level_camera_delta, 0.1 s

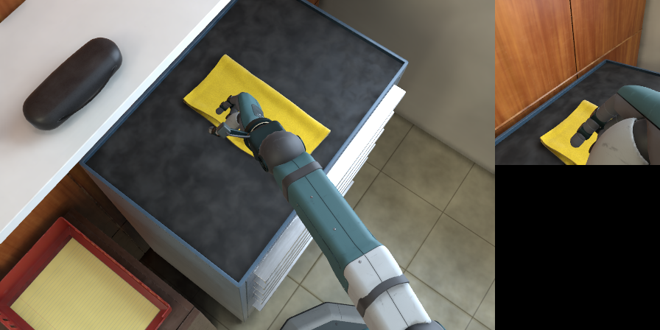R -66 935 461, -68 73 12, 28 10 95, 19, tips 15 23 124, 15 70 126, 6 43 74. Camera 1081, -1 93 36, 100 1 0

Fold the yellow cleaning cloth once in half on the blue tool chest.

done
